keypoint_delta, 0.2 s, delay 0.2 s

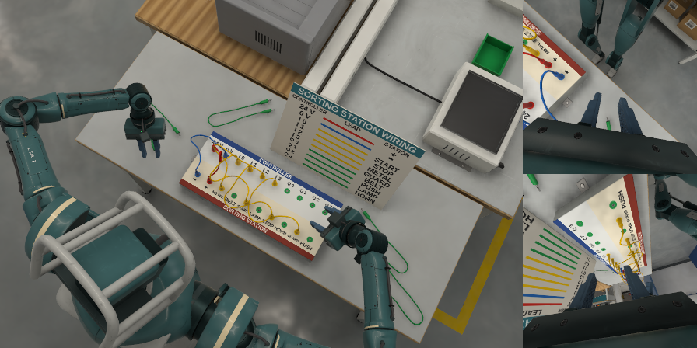R 178 1290 256, -46 76 45, -71 0 -71, 49. L -327 1364 470, 1 88 -48, -100 1 0, 31. Base. Camera 1511, 1 96 28, 100 -1 0

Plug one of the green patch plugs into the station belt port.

R500500500 L480540541521482468519483483
